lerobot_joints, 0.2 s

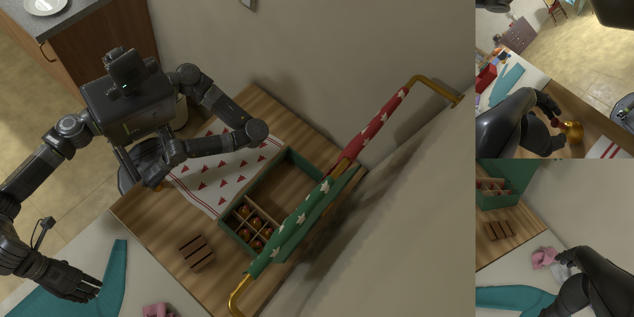R joints 102 65 -54 87 95 -92 -8, 520 -381 1062, 0 0 -100, 85 52 0, 96, tips 15 -12 123, 21 106 124, 4 106 125, -13 107 122, -28 104 102. L joints 86 24 -84 132 73 -60 14, 269 -66 835, -1 -3 -100, 7 100 -3, 30, tips 15 -24 124, 24 -69 125, 6 -69 125, -10 -40 66, -21 -39 60. Torso joints 183. Base. Camera 784 -97 2052, -32 28 -91, 54 84 7
{"right_j1.pos": 102.0, "right_j2.pos": 65.3, "right_j3.pos": -54.2, "right_j4.pos": 86.7, "right_j5.pos": 94.7, "right_j6.pos": -91.5, "right_j7.pos": -7.9, "right_grip.pos": 100, "right_thumb_x.pos": 15.0, "right_thumb_y.pos": -12.0, "right_thumb_z.pos": 123.1, "right_index_x.pos": 21.1, "right_index_y.pos": 105.7, "right_index_z.pos": 124.2, "right_middle_x.pos": 4.0, "right_middle_y.pos": 106.3, "right_middle_z.pos": 125.3, "right_ring_x.pos": -12.5, "right_ring_y.pos": 106.8, "right_ring_z.pos": 121.6, "right_little_x.pos": -28.2, "right_little_y.pos": 104.4, "right_little_z.pos": 102.2, "left_j1.pos": 86.2, "left_j2.pos": 24.1, "left_j3.pos": -84.0, "left_j4.pos": 131.7, "left_j5.pos": 72.7, "left_j6.pos": -60.3, "left_j7.pos": 14.0, "left_grip.pos": 31, "left_thumb_x.pos": 14.9, "left_thumb_y.pos": -24.3, "left_thumb_z.pos": 124.2, "left_index_x.pos": 24.1, "left_index_y.pos": -69.4, "left_index_z.pos": 125.3, "left_middle_x.pos": 6.3, "left_middle_y.pos": -68.9, "left_middle_z.pos": 125.4, "left_ring_x.pos": -9.7, "left_ring_y.pos": -40.2, "left_ring_z.pos": 66.2, "left_little_x.pos": -21.4, "left_little_y.pos": -38.9, "left_little_z.pos": 59.6, "t1.pos": 182.8, "forward.pos": 0.0, "left.pos": 0.0, "turn_left.pos": 0.0}

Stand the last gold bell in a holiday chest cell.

{"right_j1.pos": 101.9, "right_j2.pos": 65.3, "right_j3.pos": -54.2, "right_j4.pos": 86.7, "right_j5.pos": 94.7, "right_j6.pos": -91.5, "right_j7.pos": -7.9, "right_grip.pos": 100, "right_thumb_x.pos": 14.9, "right_thumb_y.pos": -11.9, "right_thumb_z.pos": 123.1, "right_index_x.pos": 21.1, "right_index_y.pos": 105.6, "right_index_z.pos": 124.3, "right_middle_x.pos": 3.9, "right_middle_y.pos": 106.2, "right_middle_z.pos": 125.3, "right_ring_x.pos": -12.6, "right_ring_y.pos": 106.7, "right_ring_z.pos": 121.6, "right_little_x.pos": -28.2, "right_little_y.pos": 104.3, "right_little_z.pos": 102.2, "left_j1.pos": 86.0, "left_j2.pos": 24.1, "left_j3.pos": -84.1, "left_j4.pos": 131.8, "left_j5.pos": 72.3, "left_j6.pos": -60.3, "left_j7.pos": 14.1, "left_grip.pos": 31, "left_thumb_x.pos": 15.1, "left_thumb_y.pos": -24.8, "left_thumb_z.pos": 124.3, "left_index_x.pos": 24.0, "left_index_y.pos": -69.4, "left_index_z.pos": 125.3, "left_middle_x.pos": 6.3, "left_middle_y.pos": -69.0, "left_middle_z.pos": 125.4, "left_ring_x.pos": -9.7, "left_ring_y.pos": -40.5, "left_ring_z.pos": 65.6, "left_little_x.pos": -21.2, "left_little_y.pos": -38.9, "left_little_z.pos": 59.7, "t1.pos": 182.9, "forward.pos": 0.0, "left.pos": 0.0, "turn_left.pos": 0.0}
